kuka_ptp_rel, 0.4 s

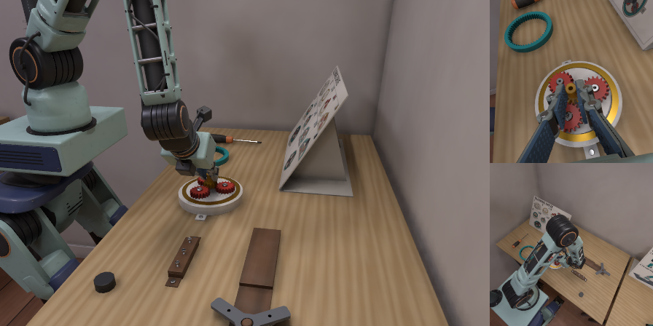R joints 15 38 -10 130 63 55 12, 362 52 79, 3 71 -71, 100 -5 -1, 17. Torso joints 354. Base. Camera 600 -701 466, -17 89 -42, 98 19 -1

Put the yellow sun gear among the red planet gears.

PTP_REL {A1 0.21, A2 1.04, A3 0.27, A4 -0.23, A5 0.58, A6 -0.41, A7 -0.86}
GRIP(11.0)
